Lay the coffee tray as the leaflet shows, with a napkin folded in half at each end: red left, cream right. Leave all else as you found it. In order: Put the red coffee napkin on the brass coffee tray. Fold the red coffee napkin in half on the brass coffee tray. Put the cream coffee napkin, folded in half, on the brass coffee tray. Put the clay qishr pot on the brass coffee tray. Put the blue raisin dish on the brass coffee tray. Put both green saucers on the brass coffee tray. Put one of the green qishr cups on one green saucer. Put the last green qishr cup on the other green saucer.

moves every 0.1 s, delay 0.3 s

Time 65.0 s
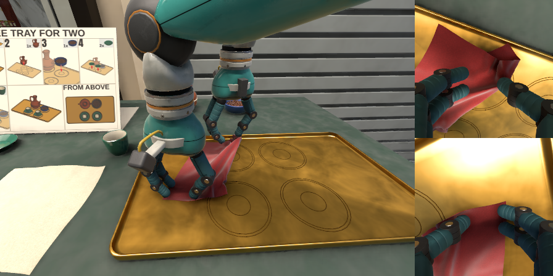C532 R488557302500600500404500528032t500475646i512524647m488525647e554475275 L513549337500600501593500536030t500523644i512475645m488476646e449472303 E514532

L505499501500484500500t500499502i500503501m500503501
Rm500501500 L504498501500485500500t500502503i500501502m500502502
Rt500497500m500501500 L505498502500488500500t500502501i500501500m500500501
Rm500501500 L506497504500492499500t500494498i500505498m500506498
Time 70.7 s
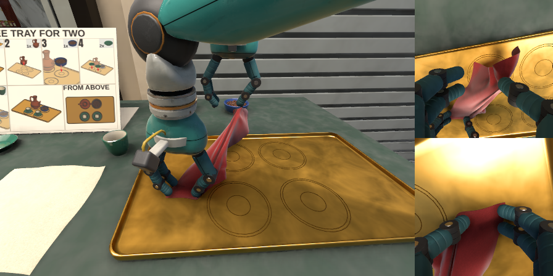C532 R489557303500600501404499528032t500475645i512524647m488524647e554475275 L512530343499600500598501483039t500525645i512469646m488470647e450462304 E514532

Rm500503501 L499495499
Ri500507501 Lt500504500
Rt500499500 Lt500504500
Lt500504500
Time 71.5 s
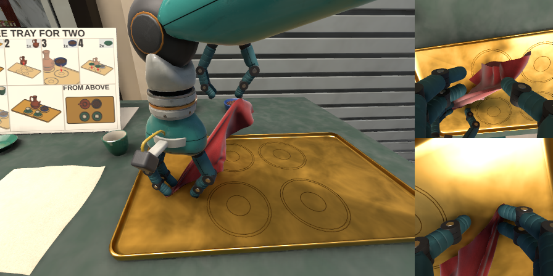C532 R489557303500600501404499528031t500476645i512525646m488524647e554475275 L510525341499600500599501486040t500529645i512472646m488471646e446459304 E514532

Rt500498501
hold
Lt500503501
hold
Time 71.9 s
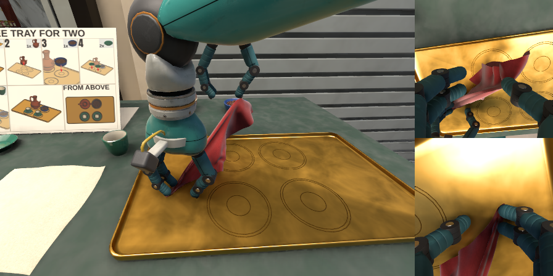C532 R489557303500600501404499528032t500476645i512525646m488524646e554475275 L510525341499600500599501486041t500529645i512472646m488471646e446459304 E514532

Rt500497501 L501499502500502499500t500498500i500501500m500502500
L501498502500505499500t500499500i500500501m500501500
Ri500504502 L502498503500510499500t500497499i500501500m500502500
L503499504501514499500t500500501m500501500
L503499504501517500500t500498500i500502500
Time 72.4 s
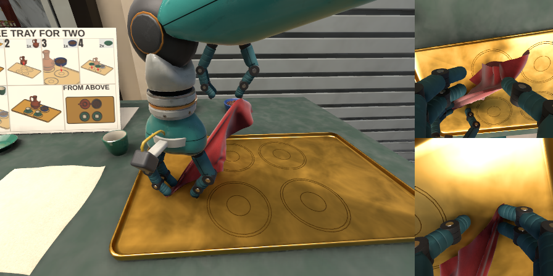C532 R489557303500600501404499528032t500476645i512525646m488524646e554475275 L510525342499600500599501485040t500529646i512472646m488472646e446459304 E514532

L503499504500518500500t500501500i500501500
L503499505500518499500t500501500i500502500m500502500
L503499505500518499500t500501500i500501500m500501500
L503499504500518500500t500498500i500501500
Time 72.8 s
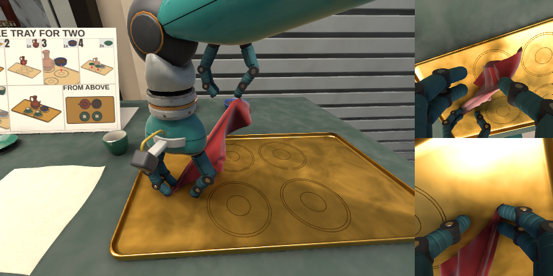C532 R489557303499600501404499528032t500475646i512524647m488524647e554475275 L511525343499600500594501466035t500525646i512473646m488473646e447460304 E514532

L503499503500517500500t500494498i500504499m500503499
L504498503500517500500t500497500i500502500m500502500
Rm500504501 L504499503500518500500t500493498i500506499m500506499
L504499503500518499500t500499500i500500501m500500501
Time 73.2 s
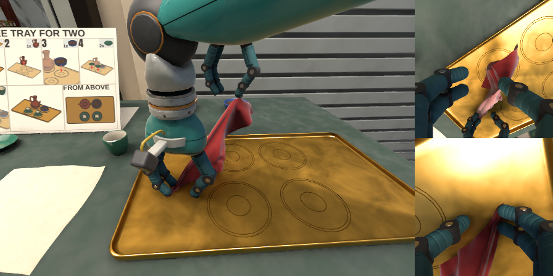C532 R489557303499600501404499528032t500475646i512524647m488524647e554475275 L512525344500600500581500442034t500525646i512474646m488474646e450460304 E514532

L504499503500518499500t500495499i500503500m500503500
Rt500497500 L504499503501518499500t500501501i500499501m500499501
Rm500503501 L504499502501518500500i500501500
L504499501500518500500i500501500m500501500
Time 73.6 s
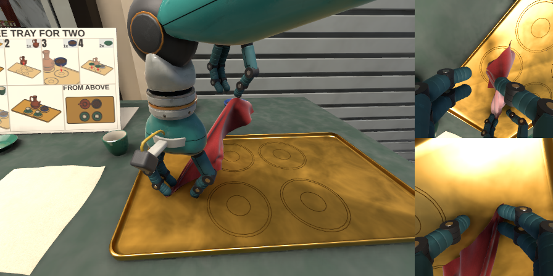C532 R488557303499600501404499528032t500475646i512524647m488524647e554475275 L513525345500600500563500422026t500521645i512478646m488478646e452461303 E514532

L505499501500518500500t500498499i500501500m500501500
Rt500498501 L505499502500518500500i500502500m500502500
L504499502500518499500i500501500
Rt500499501 L503500500500518500500
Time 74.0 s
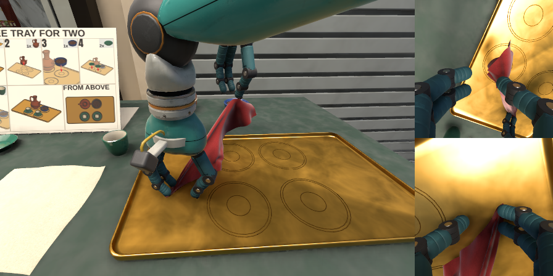C532 R488557303499600501404499529033t500474645i512524647m488524647e554475275 L515525345500600500540500408029t500524646i512478647m488478647e454461303 E514532

Rm500502501 L503501500500518500500
L503500500500518500500
R500507497499500500500 L503500500500517500500
Rt500500501m500501501 L503500501500517500500
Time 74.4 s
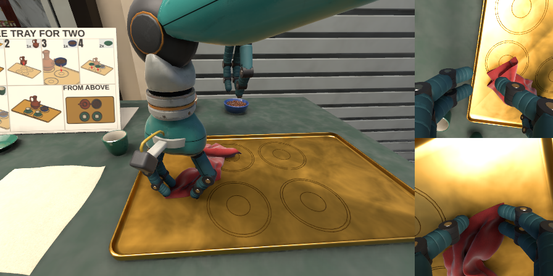C532 R488557303499600501404499528034t500474645i512524647m488525647e554475275 L516524346500600500513500401025t500521645i512480647m488479647e456462302 E514532

Ri500504501 L503500501500518500500
L502500500500515500500
L502500500500511500500
L501500500500507500500
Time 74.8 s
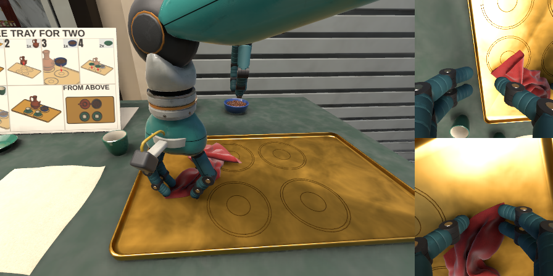C532 R488557303499600501404499528034t500474646i512525647m488525647e554475275 L518524346500600500486500401025t500521645i512480647m488479647e457462302 E514532

Rm500499500
hold
hold
Rt500500499i500502500
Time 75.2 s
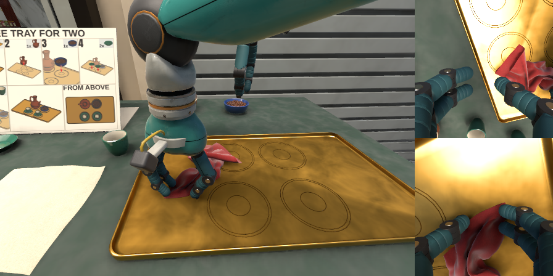C532 R488557303499600501404499528034t500474646i512525647m488525647e554475275 L519524346500600500469500405025t500521645i512480647m488479647e458462302 E514532

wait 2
R500507498i500502501 L500501500
Rt500502500i500499500m500497499
Rt500506499i500495499m500495499
Rt500510497i500492498m500492498
Rt500510498
Rt500507499
